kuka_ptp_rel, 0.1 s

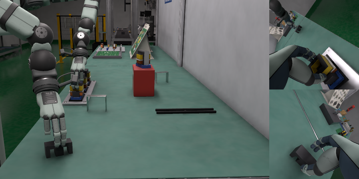R joints 92 17 47 66 53 19 3, 621 -241 45, 0 0 -100, 79 -62 0, 46, tips 12 10 105, 20 69 106, 5 69 105, -8 34 56. L joints 110 44 25 126 1 15 -93, 374 139 67, 0 0 -100, -50 86 0, 37, tips 12 -15 104, 20 -65 105, 5 -65 105, -8 -36 47. Torso joints 839. Base. Camera 1084 -716 342, -45 86 -26, 89 46 1

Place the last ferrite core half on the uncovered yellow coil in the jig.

R: PTP_REL {A1 -0.44, A2 -0.18, A3 -0.16, A4 -0.49, A5 -0.36, A6 0.00, A7 -0.08}
R: GRIP(30.3)
R: SET_thumb({thumb_x 0.0, thumb_y 3.1, thumb_z 0.0})
R: SET_index({index_x 0.0, index_y -3.6, index_z 0.0})
R: SET_middle({middle_x 0.0, middle_y -3.7, middle_z 0.0})
L: PTP_REL {A1 0.08, A2 0.07, A3 -0.05, A4 0.05, A5 0.02, A6 -0.04, A7 -0.03}
L: GRIP(37.3)
L: SET_thumb({thumb_x -0.5, thumb_y 4.0, thumb_z 0.5})
L: SET_index({index_x 0.2, index_y -2.7, index_z 0.1})
L: SET_middle({middle_x -0.2, middle_y -2.1, middle_z 0.1})
L: SET_ring({ring_x 0.0, ring_y 1.5, ring_z -0.1})
